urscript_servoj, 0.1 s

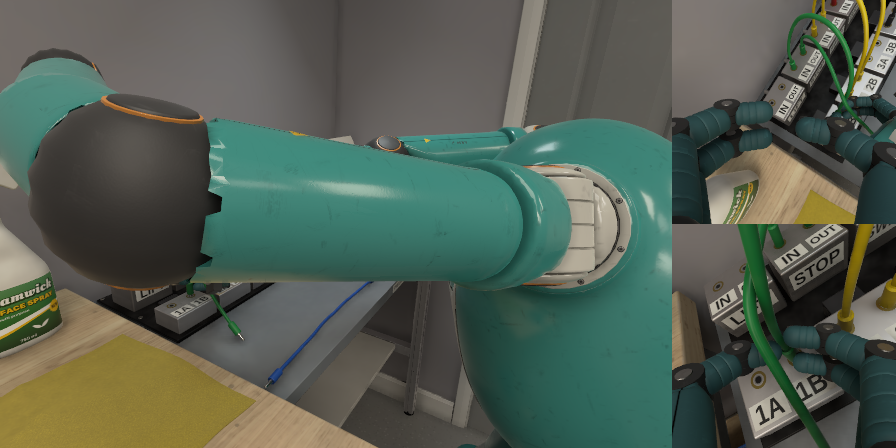R joints 118 -11 -101 45 -125 77 37, 598 196 920, 80 -18 -57, -41 -86 -30, 4, tips 0 -10 130, 12 8 131, -12 14 131. L joints 96 85 -64 89 -64 55 -134, 622 272 1095, 50 -51 -70, -85 -46 -27, 16, tips 0 17 130, 12 -16 131, -12 -16 131. Torso joints 441. Base. Camera 62 621 1262, 44 -83 -33, -88 -48 3
servoj([2.0676, -0.1869, -1.7625, 0.7785, -2.1733, 1.3479, 0.6441]) # right
rq_move(246) # right
set_thumb([0.000, -0.010, 0.130]) # right
set_index([0.012, 0.008, 0.131]) # right
set_middle([-0.012, 0.014, 0.131]) # right
servoj([1.6728, 1.4874, -1.1093, 1.5573, -1.1178, 0.9643, -2.3344]) # left
rq_move(222) # left
set_thumb([0.000, 0.017, 0.130]) # left
set_index([0.012, -0.016, 0.131]) # left
set_middle([-0.012, -0.016, 0.131]) # left
set_torso([0.441])
set_base([0.000, 0.000, 0.0000])

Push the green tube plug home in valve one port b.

servoj([2.0663, -0.1879, -1.7630, 0.7761, -2.1731, 1.3468, 0.6431]) # right
rq_move(255) # right
set_thumb([0.000, -0.007, 0.129]) # right
set_index([0.012, 0.003, 0.130]) # right
servoj([1.6724, 1.4866, -1.1094, 1.5563, -1.1178, 0.9643, -2.3349]) # left
set_thumb([0.000, 0.018, 0.129]) # left
set_index([0.012, -0.016, 0.130]) # left
